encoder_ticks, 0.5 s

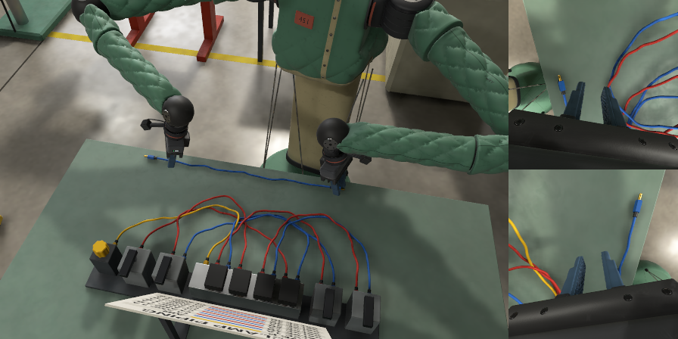R joints 81 58 -95 125 -114 89 -57, 644 -285 969, 15 -20 -97, -82 -58 -1, 27. L joints 78 55 -95 136 -111 99 -18, 527 230 970, 5 26 -96, 99 -17 1, 27. Torso joints 755. Base. Camera 1284 293 1991, -55 -25 -79, -41 91 0
2971,2713,962,3468,747,3066,1401,27,2935,2672,968,3594,786,3177,1847,27,755,0,0,2048

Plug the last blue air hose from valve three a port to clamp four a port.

2933,2828,966,3489,740,3065,1528,27,2885,2630,967,3626,812,3201,2135,27,755,0,0,2048
